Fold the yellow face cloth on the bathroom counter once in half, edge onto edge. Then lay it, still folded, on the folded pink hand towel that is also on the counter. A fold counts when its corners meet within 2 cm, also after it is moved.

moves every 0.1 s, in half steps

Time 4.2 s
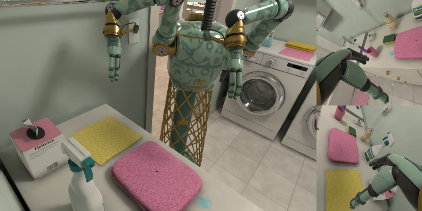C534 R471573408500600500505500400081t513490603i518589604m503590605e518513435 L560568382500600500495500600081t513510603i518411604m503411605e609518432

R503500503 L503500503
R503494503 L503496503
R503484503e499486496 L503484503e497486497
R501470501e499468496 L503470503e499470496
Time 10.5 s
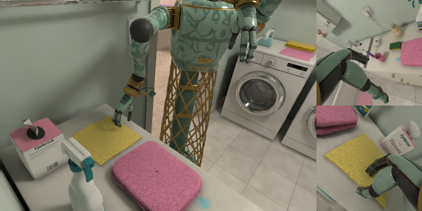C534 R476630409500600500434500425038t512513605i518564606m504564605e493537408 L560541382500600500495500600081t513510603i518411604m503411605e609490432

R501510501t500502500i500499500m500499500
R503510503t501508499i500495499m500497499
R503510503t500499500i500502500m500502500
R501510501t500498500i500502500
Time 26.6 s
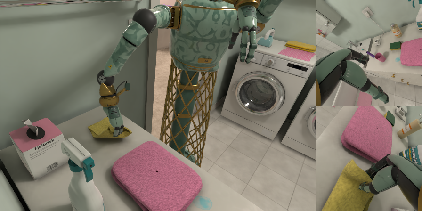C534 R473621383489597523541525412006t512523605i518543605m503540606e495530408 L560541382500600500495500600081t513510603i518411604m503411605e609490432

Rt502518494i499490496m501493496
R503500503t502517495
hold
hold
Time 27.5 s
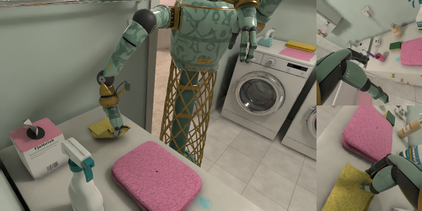C534 R473621383489597523541526412003t511525605i519542605m503540606e495530408 L560541382500600500495500600081t513510603i518411604m503411605e609490432

R516488490497500497500t503515496i498492497m501494497
R531476477493502496500t502513496i498493497
R543472469489502497500t502512497
R550472459487502496500i499494497m501495497
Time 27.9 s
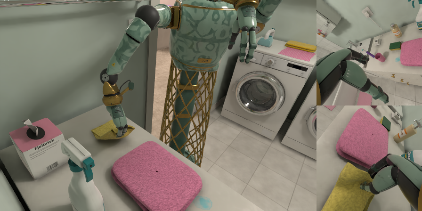C534 R479618378492598519541520411004t511525605i518543605m502540606e498527408 L560541382500600500495500600081t513510603i518411604m503411605e609490432

R555476453486502494500t503511497i499494498
R560482449484502493500
R560490449484502493500
R560498449482502493500t502510498
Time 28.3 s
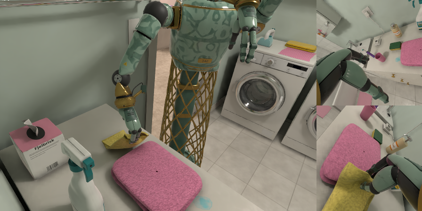C534 R491614366496600508540509409004t511525605i518543606m502540606e504525407 L560541382500600500495500600081t513510603i518411604m503411605e609490432

R562502449482502493500
R562502449483502494500i499494498
R562502449483502494500
R562504449482502493500
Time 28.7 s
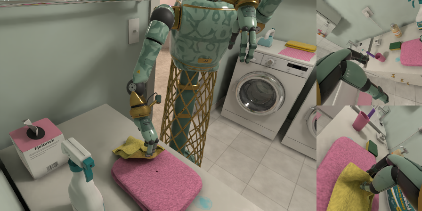C534 R505615354501600495539495408004t511525605i517543606m502540606e509529406 L560541382500600500495500600081t513510603i518411604m503411605e609490432

R560508452484502493500
R557510455487502496500
R550512459490500496500
R541512468494500497500
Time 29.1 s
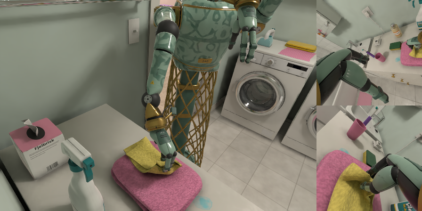C534 R518617342506599486538485409004t511525605i517543606m502540606e512537405 L560541382500600500495500600081t513510603i518411604m503411605e609490432

R531510477
R524508487497500500500
R514504497
hold
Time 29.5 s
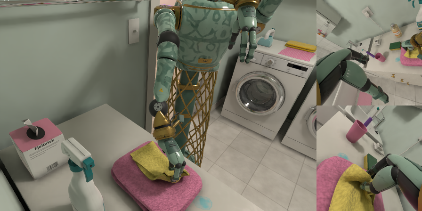C534 R523619337506599485537484409004t511525605i517543606m502540606e514544406 L560541382500600500495500600081t513510603i518411604m503411605e609490432

hold
hold
hold
R499498513
R496498516
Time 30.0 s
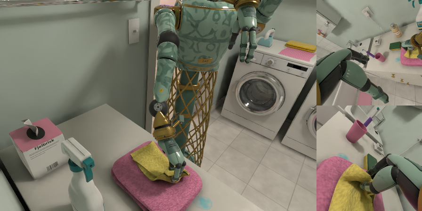C534 R522619338506599485537484409004t511525605i517543606m502541606e514544406 L560541382500600500495500600081t513510603i518411604m503411605e609490432

R493496518
R491498520
R491500520
R491498517
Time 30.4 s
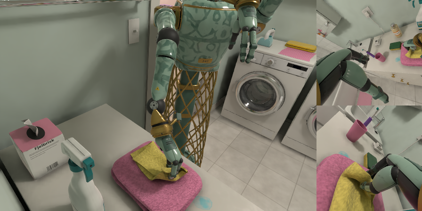C534 R521619340506599484537483409004t511525605i517543606m502540606e513541406 L560541382500600500495500600081t513510603i518411604m503411605e609490432

R494500514m502495498
hold
hold
hold
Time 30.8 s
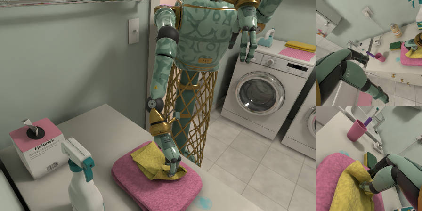C534 R520619341506599485537483409004t512525605i517543606m504540606e513541405 L560541382500600500495500600081t513510603i518411604m503411605e609490432

R504502501501500501500
R508502497504500501500
R511502494504500501500
R511502494504500501500i500494498
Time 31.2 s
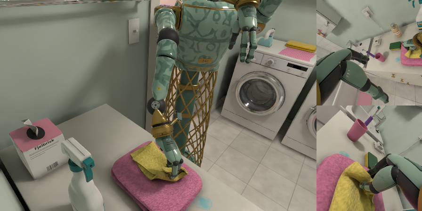C534 R521619339505599487538486408004t512525605i517543606m504540607e513543406 L560541382500600500495500600081t513510603i518411604m503411605e609490432

R510502496504500501500
R508500500504500501500
R507498504
hold
